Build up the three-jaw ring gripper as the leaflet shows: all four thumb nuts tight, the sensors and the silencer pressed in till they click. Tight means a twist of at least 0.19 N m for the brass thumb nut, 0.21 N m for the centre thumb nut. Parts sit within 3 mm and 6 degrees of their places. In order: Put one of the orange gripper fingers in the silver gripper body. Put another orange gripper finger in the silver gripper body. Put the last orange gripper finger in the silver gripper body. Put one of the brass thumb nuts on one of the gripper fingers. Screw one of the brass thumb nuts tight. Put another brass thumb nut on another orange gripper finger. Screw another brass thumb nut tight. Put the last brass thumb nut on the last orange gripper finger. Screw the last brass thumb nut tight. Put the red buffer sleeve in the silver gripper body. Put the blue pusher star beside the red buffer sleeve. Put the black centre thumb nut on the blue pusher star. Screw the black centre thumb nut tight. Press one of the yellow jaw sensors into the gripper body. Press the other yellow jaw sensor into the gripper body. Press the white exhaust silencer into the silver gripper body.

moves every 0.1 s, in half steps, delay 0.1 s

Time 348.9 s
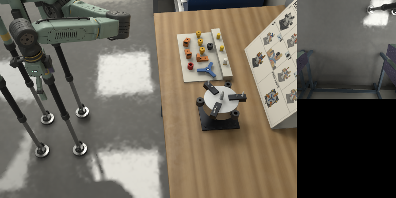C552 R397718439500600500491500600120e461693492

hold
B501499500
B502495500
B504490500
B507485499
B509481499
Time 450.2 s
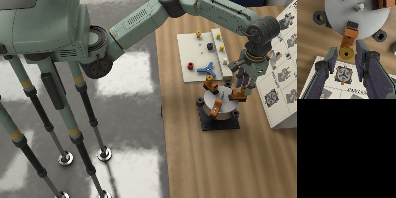C552 R573713429500600500457500590031e514670494

R500502500500382500500
R500500500502380500500e500500500
R500498500500382500500
R502500500500382500500
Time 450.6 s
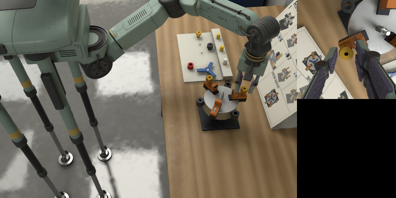C552 R573713429500600500404500529031e514670494

R500500502500390500500e488476498
R498500500500428500500
R500498500500472500500
hold
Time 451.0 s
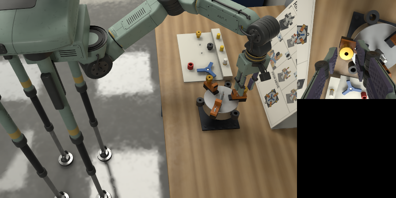C552 R573713429500600500405500468031e512668494

R500500500500500500483
hold
R500500500
hold
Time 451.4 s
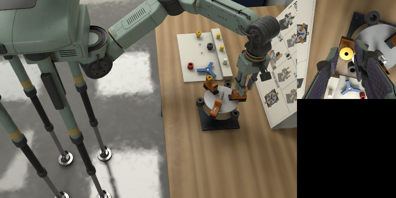C552 R573713429500600500406500467024e512668494

hold
hold
hold
hold
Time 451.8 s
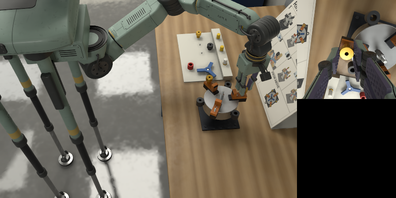C552 R573713429499600500406500467023e512668494

R500500500500508500500
R500500500500546500500
R500500500500588500500e510520502
R500500500500614500500
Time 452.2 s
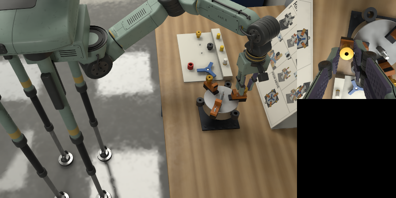C552 R573713429500600500401500487023e513669494

R500500500500618500500e509524504
R500500500500618500500
R500500500500620500500e510522502
R498500500500616500500
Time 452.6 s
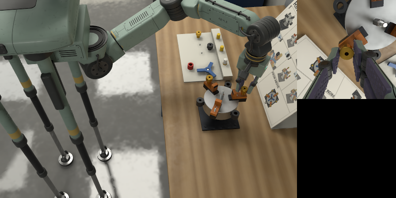C552 R573713429500600501424500565023e515674495

R498500500500618500500e508520501
R498500500500616502500
R498500500500616502500e509520498
R498500502500616502500
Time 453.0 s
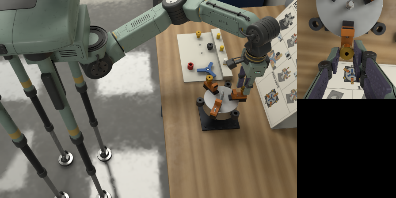C552 R573713429500600500496500600023e517678495

R498500502500620500500e506516501
R498500502500622500500e500500502
R500500502500620502500e493488503
R500500502500618502500
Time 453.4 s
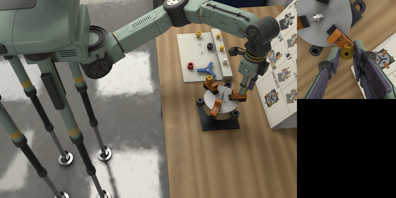C552 R573713429500600500573500569023e518681495

R500500502500616500500e504510501
R500500502500618500500e498496502
R500502502500616500500e496490501
R500502502500618500500
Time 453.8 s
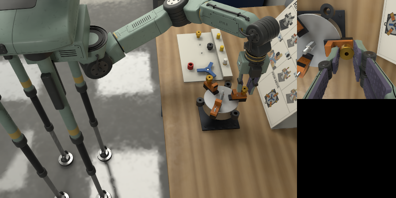C552 R573713429500600500600500493023e518681495

R502502502500618500500e506512499
R502502502500618500500e498494502
R502502502500620500500e496490501
R502502502500620500500
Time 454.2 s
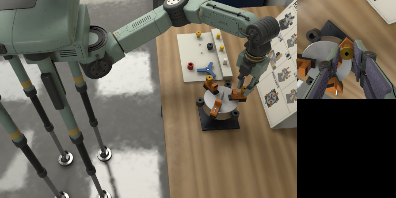C552 R573713429500600500561500421023e518681495

R502502500500616500500e504508499
R502502500500618500500e496490501
R502502500500612500500
R502502500500572500500
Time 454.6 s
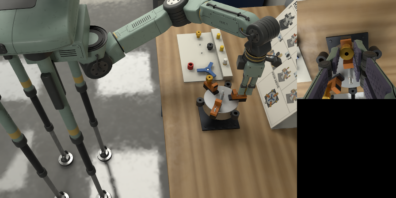C552 R573713429500600500483500401023e518681495

R502502500500530500500e500500500
hold
hold
R502502500500500500510
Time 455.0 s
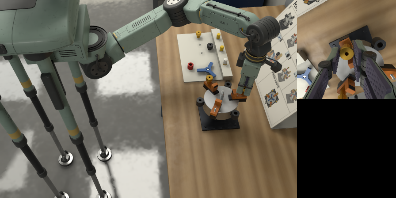C552 R573713429499600500461500408023e518681495

R502502500500500498507
hold
R502502500500498500500
hold
hold
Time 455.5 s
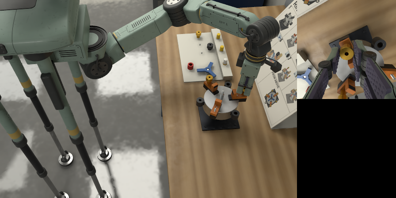C552 R573713429500600500461500408023e518681495

hold
hold
R498498500500492500500
R498498500500454500500
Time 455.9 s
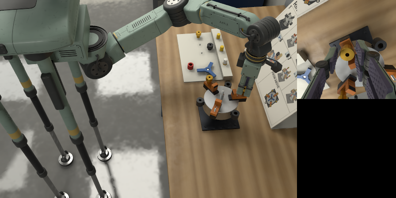C552 R573714429500600500462500408030e518681495

R500498500500412500500e493484503
R500498500500388500500
R500500500500382500500e492478500
R500500500500380500500
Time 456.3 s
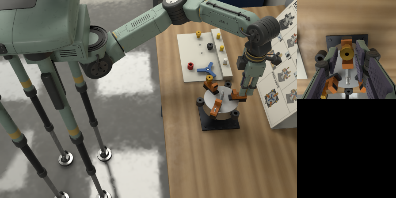C552 R573713429500600500512500401030e517679495

R500500500500380500500e487476502
R500498500500380500500
R500500500500380500500e488472498
R500500500500382500500
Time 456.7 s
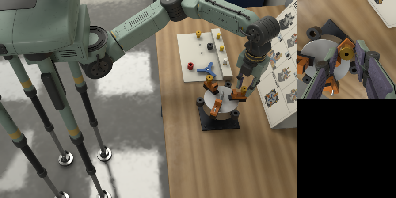C552 R573713429500600500582500442030e515674495

R500500500500384500500
R500500500500380500500e498498502
R500500500500382500500
R500500500500382500500e502504500
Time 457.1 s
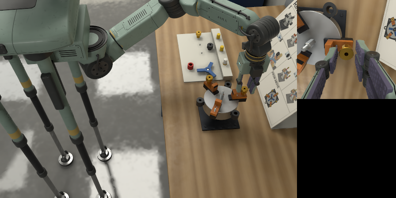C552 R573713429500600500597500522030e514671495

R500500500500382500500
R500500500500382500500
R500500500500382500500e502502498
R500500500500380500500
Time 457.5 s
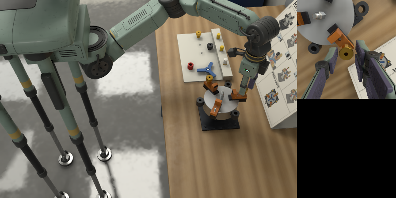C552 R573713429500600500549500587030e514670495

R500502500500382500500e504508499
R500500500500382500500
R500500498500380500500
R502498500500382500500e502500498
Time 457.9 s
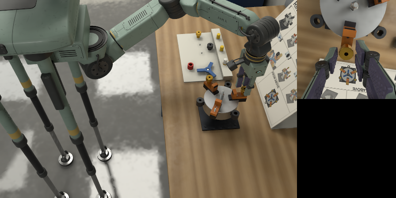C552 R573713429500600500467500594030e514671494

R500500500500380500500
R500500502500382500500e502502502
R500500502500384500500
R500500500500384500500
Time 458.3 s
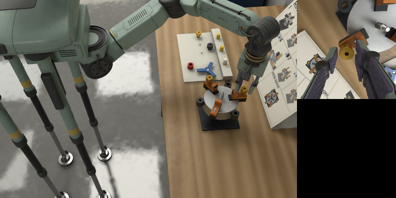C552 R573713429500600500408500539030e514671494

R500500500500388500500
R500500500500430500500
R500500500500470500500
R500500500
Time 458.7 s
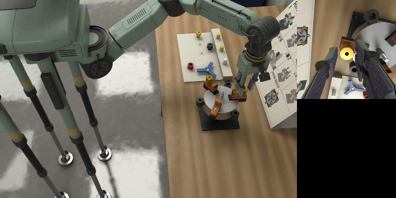C552 R573713429500600500405500469030e513669494

R500500500500500500483
hold
hold
hold
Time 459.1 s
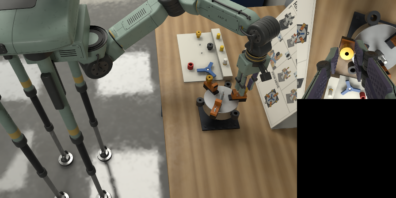C552 R573713429499600500406500467024e513669494

hold
hold
hold
hold
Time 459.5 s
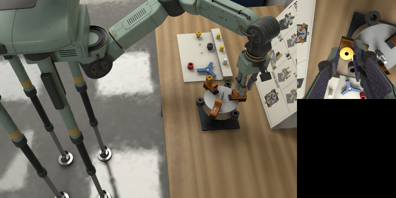C552 R573713429499600500406500467023e513669494

R500500500500508500500
R500500500500546500500
R500500500500590500500e507520503
R500500500500614500500
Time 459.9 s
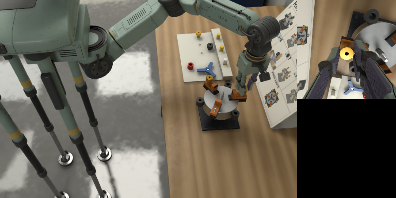C552 R573713429500600500402500478023e513670494

R500500500500616500500e510524502
R500500500500618500500
R500500500500618500500e510522502
R498500500500620500500
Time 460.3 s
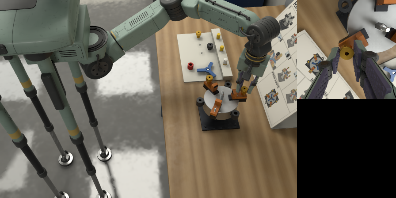C552 R573713429500600501417500556023e516675495

R498500500500616500500e508518501
R498500500500620502500
R498500502500620502500e506518499
R498500502500618502500
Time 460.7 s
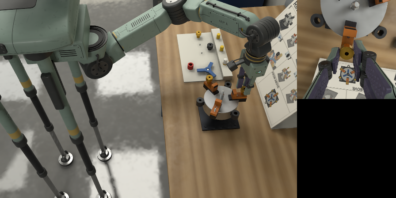C552 R573713429500600500487500599023e518679495

R498500502500618500500e504510501
R498500502500618500500e498492502
R500500502500616502500e496490501
R500500502500618502500
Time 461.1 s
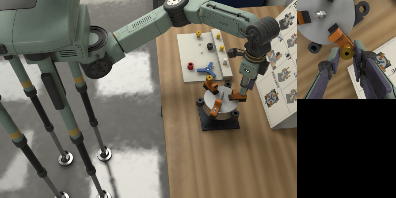C552 R573713429500600500565500576023e518681495

R500500502500620500500e500502502
R500500502500620500500e495492503
R500500502500616500500
R502500502500616500500e504512501
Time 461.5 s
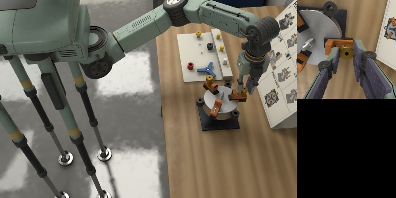C552 R573713429500600500600500502023e518680495

R502500502500618500500e500500500
R502500502500616500500e496490501
R502500502500620500500e500498500
R502500502500618500500
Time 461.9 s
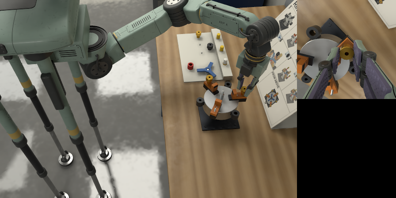C552 R573713429500600500569500428023e518681495

R502500502500620500500e498494500
R502500500500618500500e496488499
R502500500500612500500
R502500500500572500500
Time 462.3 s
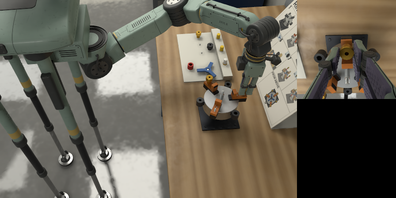C552 R573713429500600500493500400023e518681495

hold
hold
R502500500500500500500
hold
hold
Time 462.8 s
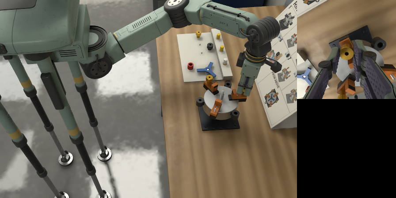C552 R573713429499600500461500408023e519682495

R502500500500498500510
R502500500500498500508
hold
hold
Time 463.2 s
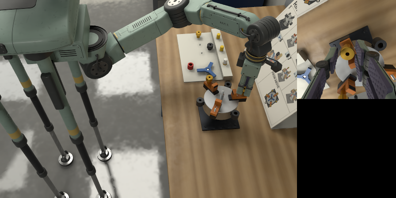C552 R573713429499600500462500408031e519682495

R500500500500492500500e496492501
R500500500500454500500e493486503
R500498500500412498500
R498498500500386498500e491480502
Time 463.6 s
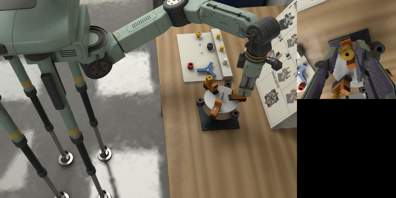C552 R573714429500600500482500402031e518681495

R498500500500384500500
R500500500500380500500e492478500
R500500500500380500500
R500500500500380500500e490474500
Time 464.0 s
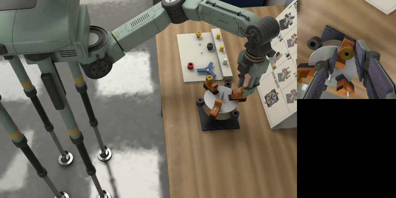C552 R573713429500600500560500420031e517677495

R500500500500380500500
R500498500500384500500e488474498
R500500500500382500500
R500500500500384500500e496494501
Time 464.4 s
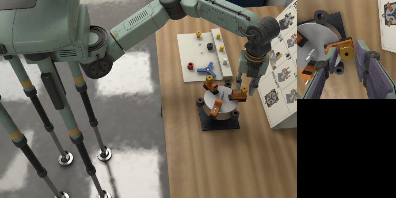C552 R573713429500600500600500491031e515672495

R500500500500382500500
R500500500500382500500
R500500500500380500500e498500502
R500500500500382500500
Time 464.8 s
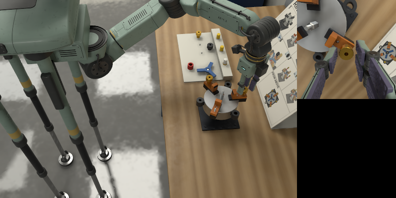C552 R573713429500600500573500568031e514671494

R500500500500382500500e500504502
R500498500500382500500
R500500500500380500500e500500502
R502500500500380500500e504506501
